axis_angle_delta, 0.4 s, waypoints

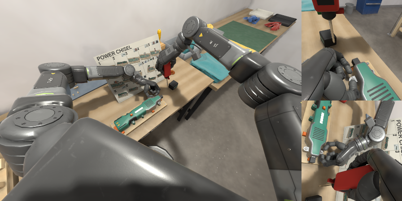R 497 151 201, 24 1 -97, -57 81 -13, 29, tips 5 23 124, 22 65 125, 5 71 125, -12 63 121, -28 61 108. L 403 175 45, -43 -53 -74, -81 58 6, 6, tips 17 -32 106, 18 -62 108, 6 -43 74, -10 -40 66, -22 -39 60. Base. Head 26 57. Camera 57 33 591, 48 23 -84, 43 -90 0

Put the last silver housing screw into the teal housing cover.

right position: 0.0 0.0 0.1; gripper: 1.4; thumb: 0.9 3.7 -1.3; index: -0.2 -2.0 -0.8; middle: 0.0 -1.8 -0.7; ring: 0.0 -0.1 0.0; little: 0.0 0.0 0.0
left position: -0.8 2.6 2.3; rotation: 0.59 -0.81 0.00 1.5; gripper: 0.6; thumb: 0.0 0.0 0.0; index: 0.0 0.0 0.0; middle: 0.0 0.0 -0.1; ring: 0.0 0.0 -0.1; little: 0.0 0.0 0.0
base: 0.0 0.0 0.0
